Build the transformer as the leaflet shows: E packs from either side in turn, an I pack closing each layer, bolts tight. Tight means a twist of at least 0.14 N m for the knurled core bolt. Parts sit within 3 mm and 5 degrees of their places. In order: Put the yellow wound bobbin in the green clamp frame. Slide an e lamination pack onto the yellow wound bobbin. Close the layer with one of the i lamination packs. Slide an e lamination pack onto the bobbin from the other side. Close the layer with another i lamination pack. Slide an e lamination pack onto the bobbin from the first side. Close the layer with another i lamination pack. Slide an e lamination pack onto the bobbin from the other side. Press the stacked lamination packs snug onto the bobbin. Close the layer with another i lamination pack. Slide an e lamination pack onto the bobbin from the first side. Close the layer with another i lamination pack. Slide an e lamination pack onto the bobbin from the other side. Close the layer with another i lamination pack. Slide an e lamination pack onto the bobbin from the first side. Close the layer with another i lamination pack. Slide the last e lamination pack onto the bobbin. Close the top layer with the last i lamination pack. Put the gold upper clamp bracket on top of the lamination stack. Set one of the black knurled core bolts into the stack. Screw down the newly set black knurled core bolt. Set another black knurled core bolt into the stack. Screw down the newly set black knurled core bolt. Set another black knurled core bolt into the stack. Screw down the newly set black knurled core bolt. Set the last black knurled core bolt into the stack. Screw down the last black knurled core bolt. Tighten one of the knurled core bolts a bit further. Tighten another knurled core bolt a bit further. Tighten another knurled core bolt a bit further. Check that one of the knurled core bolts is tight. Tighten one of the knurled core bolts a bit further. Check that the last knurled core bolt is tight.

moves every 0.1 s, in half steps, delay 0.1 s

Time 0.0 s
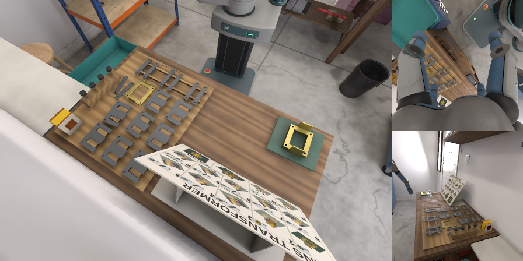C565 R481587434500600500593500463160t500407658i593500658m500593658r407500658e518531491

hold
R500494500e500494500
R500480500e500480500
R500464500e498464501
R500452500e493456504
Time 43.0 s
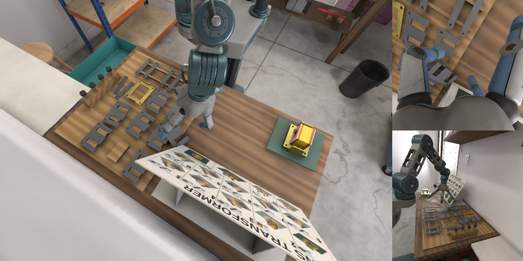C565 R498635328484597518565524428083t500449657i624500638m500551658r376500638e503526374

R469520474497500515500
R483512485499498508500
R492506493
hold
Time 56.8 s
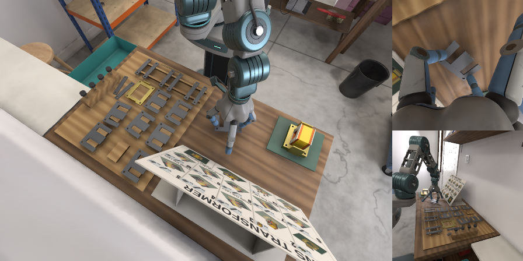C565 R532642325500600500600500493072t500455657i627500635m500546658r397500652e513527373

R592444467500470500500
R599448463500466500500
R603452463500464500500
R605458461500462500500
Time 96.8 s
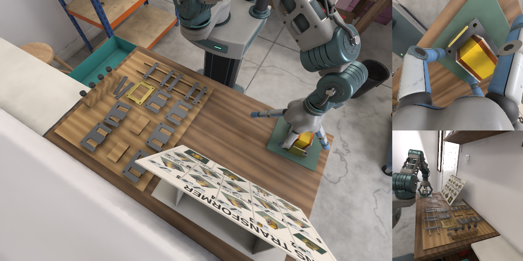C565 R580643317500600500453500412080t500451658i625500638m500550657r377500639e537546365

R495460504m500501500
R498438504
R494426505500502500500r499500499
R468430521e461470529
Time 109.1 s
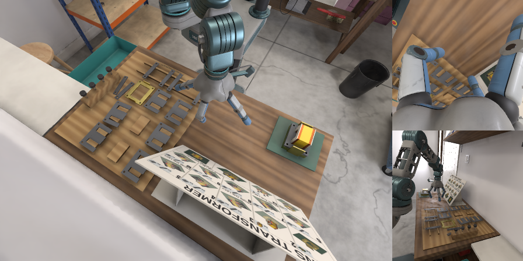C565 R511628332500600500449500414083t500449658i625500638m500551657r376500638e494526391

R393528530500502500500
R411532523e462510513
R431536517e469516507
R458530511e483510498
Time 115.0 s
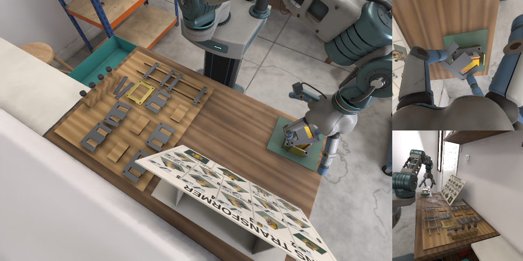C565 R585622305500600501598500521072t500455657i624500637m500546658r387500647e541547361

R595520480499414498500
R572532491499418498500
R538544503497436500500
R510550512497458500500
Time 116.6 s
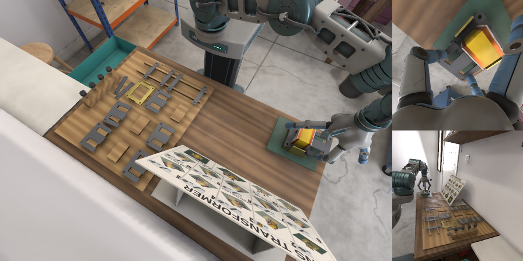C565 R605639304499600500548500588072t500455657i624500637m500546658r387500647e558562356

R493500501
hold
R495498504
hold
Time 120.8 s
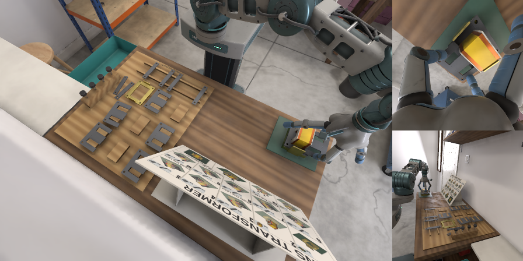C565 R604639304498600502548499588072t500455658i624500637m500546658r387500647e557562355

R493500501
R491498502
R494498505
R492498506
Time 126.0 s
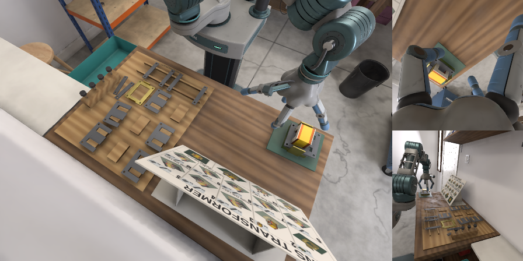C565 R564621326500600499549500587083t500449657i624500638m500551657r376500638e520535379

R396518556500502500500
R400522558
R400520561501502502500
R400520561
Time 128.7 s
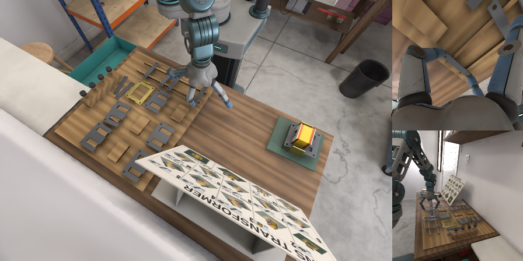C565 R506645358500600500552500586083t500449657i624500638m500551657r376500638e489527404

hold
Rm500489500
R499502498t500503499m500496499
Rt500509499i497500502m500488497r502500502
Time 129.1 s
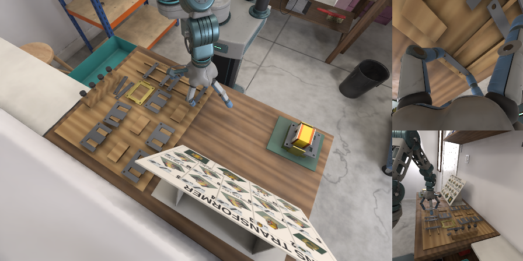C565 R506644358501600500552499586077t500448657i624500638m500544658r376500638e489527405

Rt500514497i494500505m500481494r505500504
Rt500513498i493500506m500480494r507500505
Rt500513497i493500505r507500505
R500500500i493500505r507500505
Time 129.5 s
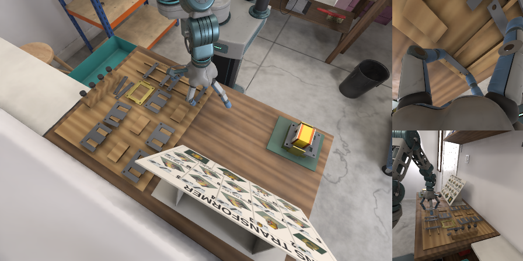C565 R506644358500600500552500586072t500452657i618500643m500543657r382500642e489527405

R500496500i493500505r506500504
R502490499i493500505r505500504
R511476494i493500505r505500503
R526462487i493500504r505500503
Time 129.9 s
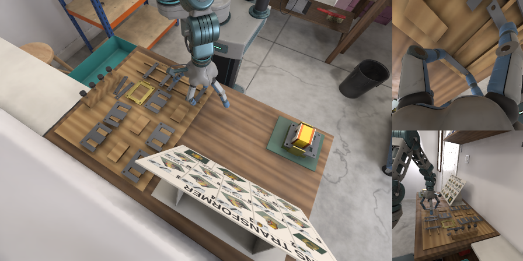C565 R507642357500600500552500586072t500452657i609500650m500543657r389500648e489526406

R550456473i493500504r505500503
R574458458i492500504
R592462449501498502500i493500504r503500502
R601466444r503500502
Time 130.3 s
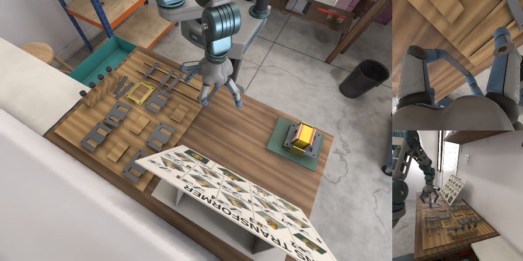C565 R519634351500600500552500586072t500452657i602500654m500543657r394500650e492525404

R606468443500498500500
R604472444i498500501r503500502
R604476444499498498500i499500500r504500502
R607478442499498498500e562530442
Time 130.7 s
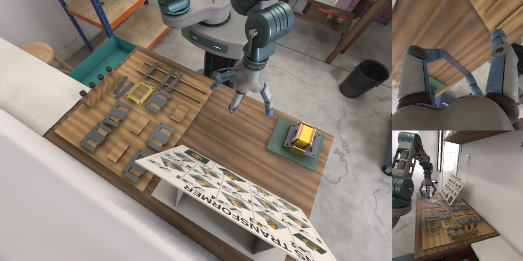C565 R544627337500600500550500586072t500452657i597500656m500543657r397500653e507529389

R609480440500498500500r504500502e567536443
R607486442500498500500
R604500444499498498500
R599514448499498498500r502500502
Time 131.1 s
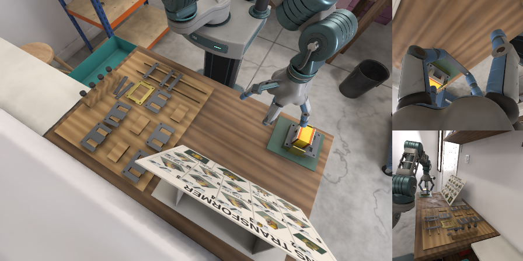C565 R565624326500600501549499587072t500452657i597500656m500543657r401500654e518535379

R578532457
R554548469497498500500
R530550480
R517542489
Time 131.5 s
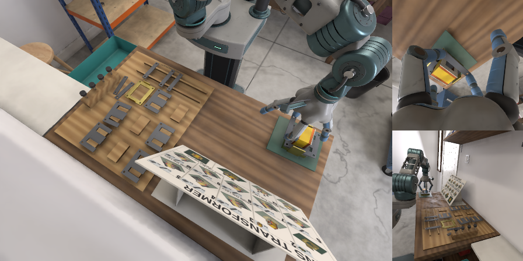C565 R580631317499600501548500588072t500452657i597500656m500543657r402500656e533544369

R508530494
R505520496
R502510499
hold
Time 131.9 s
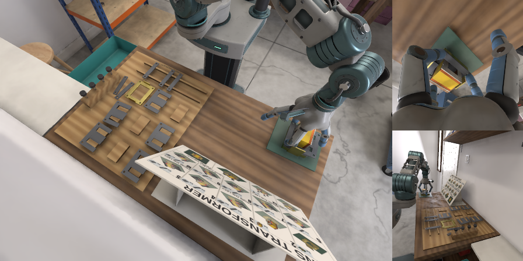C565 R582637316500600500548500588072t500452657i597500656m500543657r402500656e536548366

R500500500
hold
Rt500512498m500482495
R502504499t500510498m500484495r501500500
R504508499t500508498m500486496
R506510498t500507499m500488497
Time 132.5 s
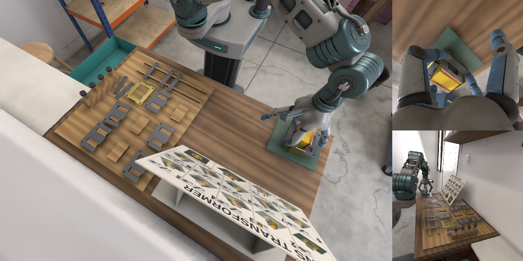C565 R582638316500600500548500588072t500452657i597500656m500543657r402500656e536549366

R507510497500498500500m500489497
R507506497t500506499
R506502498m500490497
R502500499
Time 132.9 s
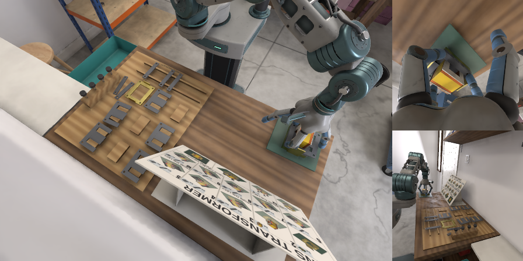C565 R584640315500600500547500588072t500452657i597500656m500543657r403500656e538550365

Rm500491498
Rt500505499
hold
Rr499500500
Rt500503500i507500497m500496499r492500496
Rt500498500i515500492m500504500r485500492
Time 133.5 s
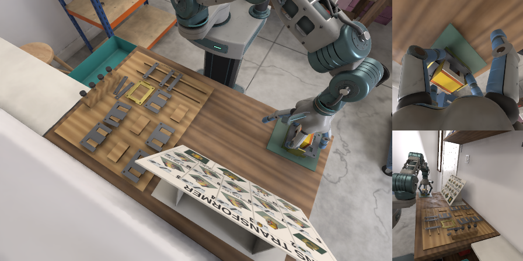C565 R584640315500600500547500588072t500452657i597500656m500543657r403500656e538550365

Rt500496501i522500486m500509501r481500488
Rt500495501i518500487m500510501r483500488
Ri513500490r487500490
Ri508500494r491500492
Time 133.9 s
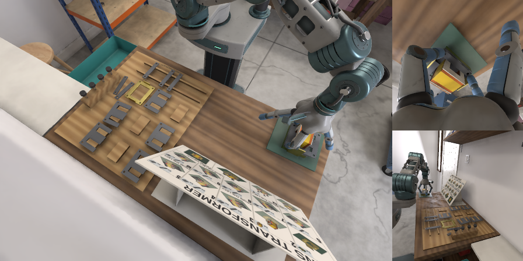C565 R584640315500600500547500588082t500448658i616500644m500550658r385500646e538550365

hold
hold
hold
R500496500r499500500
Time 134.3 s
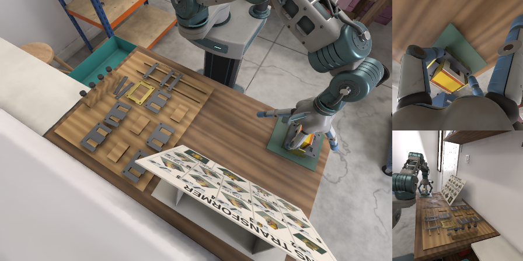C565 R584640315500600500547500588087t500447658i624500638m500553658r377500638e538550365

R500486500r500500501
R500476500
R500472500
R500474500
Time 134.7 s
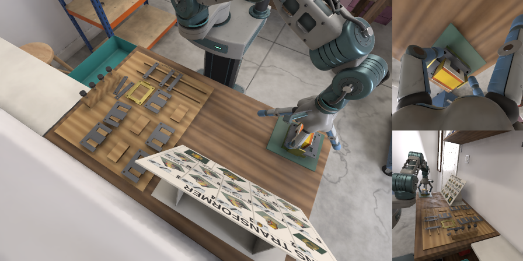C565 R584637315500600500547500588087t500447658i624500638m500553658r376500638e538549365

R500484500
R500494500r500500499
hold
hold
R498506501t500488500m500512500
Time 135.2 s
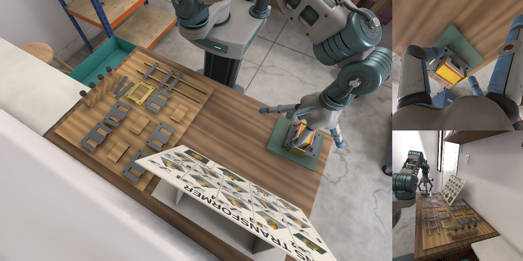C565 R584634315500600500548500588087t500447658i624500638m500553658r376500638e537548366

R498514501
R498524501
R498532501e499518498
R498532501
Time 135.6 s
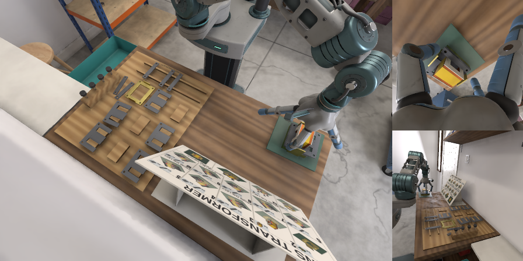C565 R584637315500600500547500588108t500436658i624500638m500563658r376500638e538549365

R498526501
R501518502
R501512502
hold
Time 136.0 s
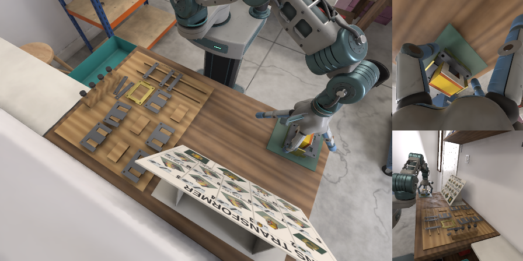C565 R584642315500600500547500588110t500435658i624500638m500565658r376500638e538552365

hold
R500500500
hold
Rt500505500m500495500
Rt500511500m500489500
Rt500511500m500489500
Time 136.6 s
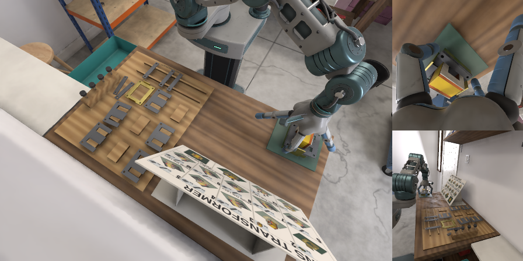C565 R584643315500600500547500588109t500436658i624500638m500564658r376500638e538552365

Rt500502499i499500501m500496499
Rt500502499i496500503m500496499r503500503
Ri494500505r506500505
Rt500506500i493500506m500493500r507500506
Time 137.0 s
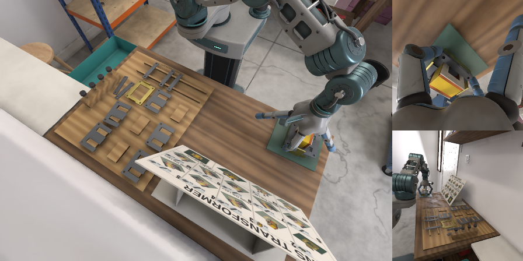C565 R584643315500600500547500588094t500443657i623500639m500556657r377500639e538552365

Ri493500505r506500505
Ri493500505r507500505
Ri493500505
R500500500i494500504r505500503
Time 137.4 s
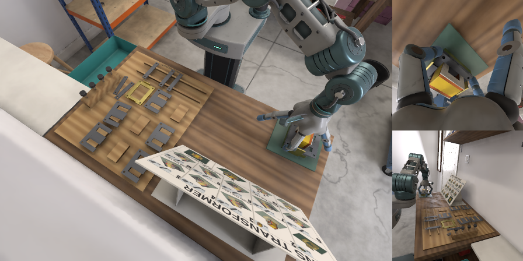C565 R584643315500600500547500588092t500444657i614500646m500555658r384500645e538552365

Rt500504500i497500502m500495500r503500502
Rt500501500i501500499m500498500r499500500
Rt500499500i504500497m500501500r497500498
Rt500497500m500503500
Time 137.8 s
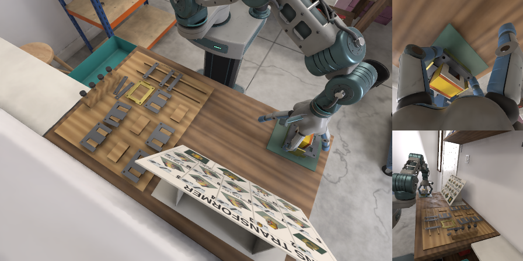C565 R584643315500600500547500588093t500444658i610500649m500556658r389500648e538552365

Rt500495500m500505500r499500499
hold
Ri504500497r496500497
Ri507500495r493500494
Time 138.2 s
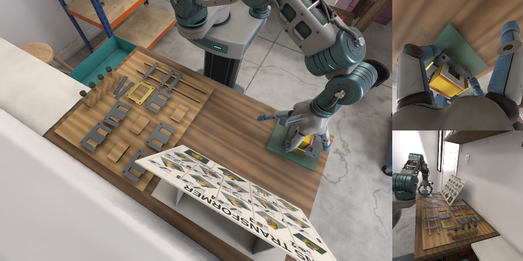C565 R584643315500600500547500588101t500440658i613500646m500560658r386500647e538552365

Ri507500495r492500493
R500498500i506500495r494500495
R500494500i504500496
R499478498i503500497r498500498
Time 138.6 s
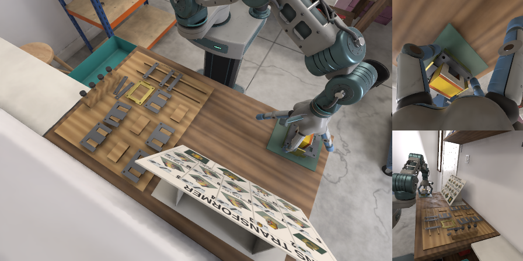C565 R584643315500600500547500588103t500439658i621500641m500561658r378500640e538552365

R499464498
R500460500r499500499
R500466500r499500499
R500480500
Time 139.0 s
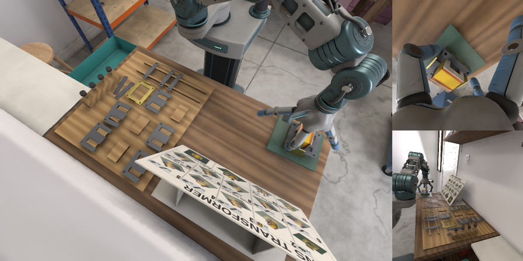C565 R584637315500600500547500588103t500439658i623500638m500561658r377500639e537549366

R500492500
hold
hold
R495490504500504500500t500506500m500495500
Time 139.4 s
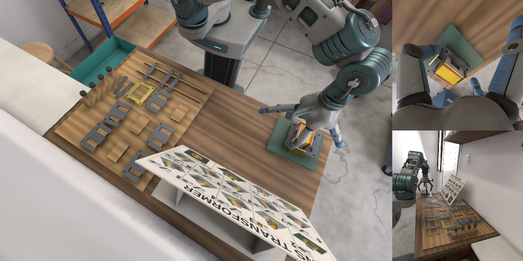C565 R584634315500600500547500588103t500439658i623500638m500561658r376500638e537548366

R486478509500510500500t500503500
R465458518500528500500t500514498i498500502m500479497r502500502
R440446525500546500500t500505500i501500500m500495500r500500499
R414452531500568500500t500504500m500497500
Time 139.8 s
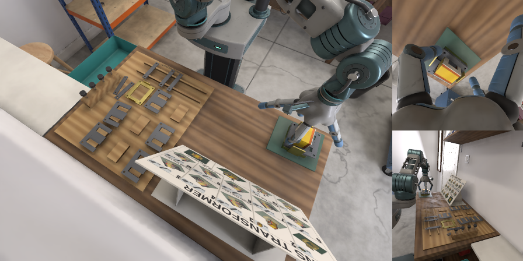C565 R581629317500600500556500583090t500445657i623500639m500554658r376500639e534544369

R396468533502584499500
R384484535503590500500
R380496536503592500500m500501500e420472547
R381504537503592500500e422478550
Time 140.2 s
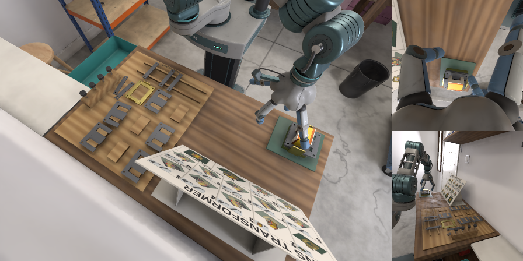C565 R559622324500600499592500538083t500449657i624500638m500550658r376500638e517534379

R381510537501590502500
R381516537501588502500
R380518536502588499500
R378518537502588499500
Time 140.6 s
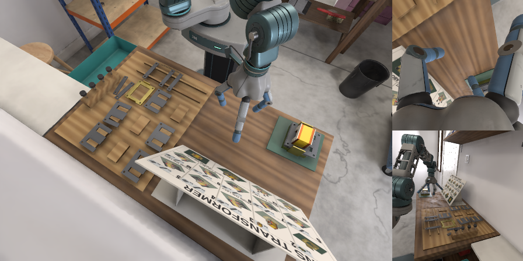C565 R534624332500600499596500471083t500449657i624500638m500551657r376500638e502529390

R380516536501590502500
R381514534501590502500
R380514536500590500500
R378512537500590500500
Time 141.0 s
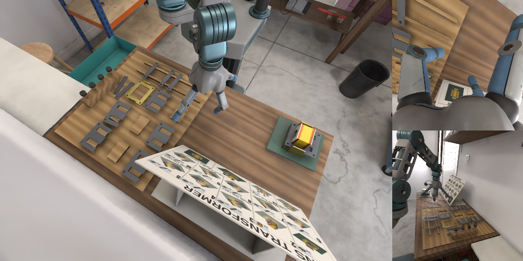C565 R508627339500600500556500417083t500449657i624500638m500551657r376500638e489526399

R380512536502590499500
R384514535502588499500
R388518534501584502500e460506527
R407526529501570502500
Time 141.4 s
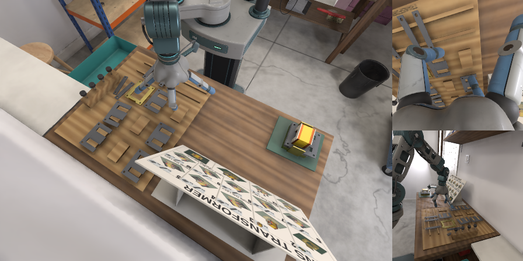C565 R482630347501600500491500400083t500449657i624500638m500551657r376500638e479525407

R430532521500554500500
R455530511500534500500
R478522508498518501500
R493510503498506501500
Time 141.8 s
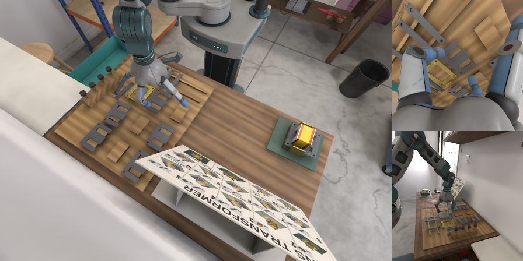C565 R465637352501600500451501413083t500449657i624500638m500551657r376500638e473527408

hold
hold
hold
R503508500
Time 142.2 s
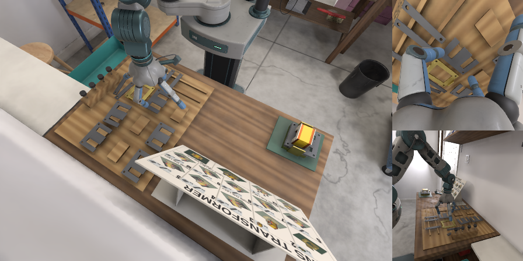C565 R464638352500600500448500414083t500449657i624500638m500551657r376500638e472527408

R504518499
R503526497
R503530497
R503524500
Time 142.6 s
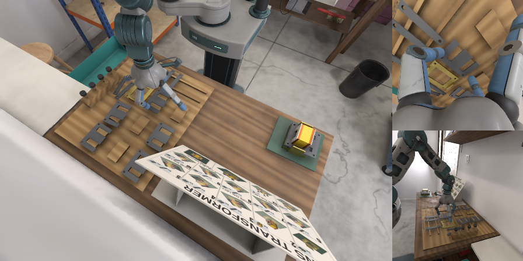C565 R465641352500600500449500414083t500449657i624500638m500551657r376500638e472528406

R502514499
R500506500
hold
hold
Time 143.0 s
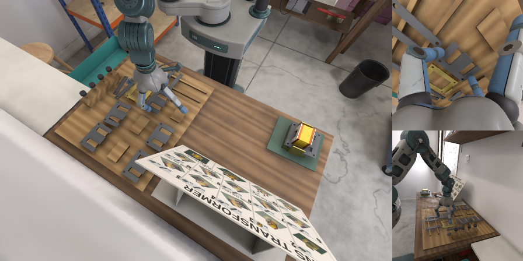C565 R465645352500600500449500414083t500449657i624500638m500551657r376500638e472530404

Rm500488500
hold
Rm500488500
hold
Rt500513498i498500502m500482495r502500501
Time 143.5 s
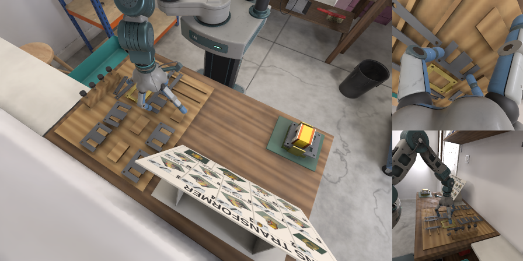C565 R465644352500600499449499414077t500448657i624500638m500545658r376500638e472530404

Rt500525493i495500504m500465485r505500504
Rt500533489i493500506m500454476r507500506
R501502502t500531489i493500506r507500505
Ri493500505r507500505
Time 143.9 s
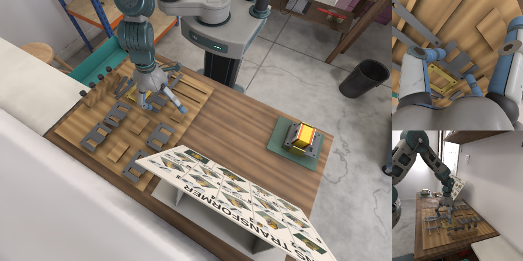C565 R465644352500600499449499414072t500452657i620500642m500543657r380500642e472530404

Rt500529492i507500493
Ri507500494
Ri510500491
hold
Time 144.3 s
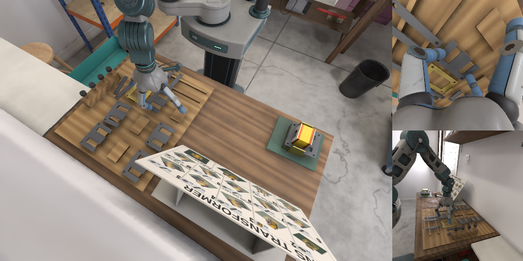C565 R465644352500600499448499414072t500452657i621500641m500542657r386500646e472530404

hold
hold
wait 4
R500496500
R503490500
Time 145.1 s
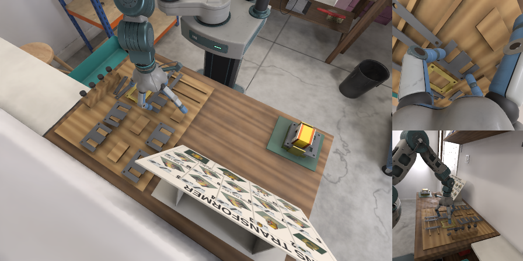C565 R465644352500600499449499414072t500452657i626500636m500542657r387500646e472530404

R512474498
R526460494
R557454482
R587458474
